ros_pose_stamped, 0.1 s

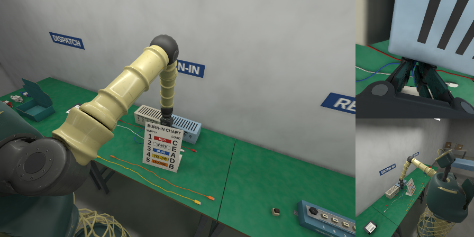R 722 -411 62, 0 0 -100, -32 -95 0, 11. Base. Camera -126 -536 945, 76 4 -65, 10 -99 5
pose: {position: {x: 0.7218, y: -0.4106, z: 0.0622}, orientation: {x: 0.987, y: -0.161, z: 0.003, w: 0.001}}
gripper: {position: 0.0107}
base: {forward: 0.0000, left: 0.0000, turn_left: 0.000}

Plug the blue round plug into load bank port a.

pose: {position: {x: 0.7264, y: -0.4111, z: 0.0618}, orientation: {x: 0.987, y: -0.161, z: 0.002, w: 0.000}}
gripper: {position: 0.0000}
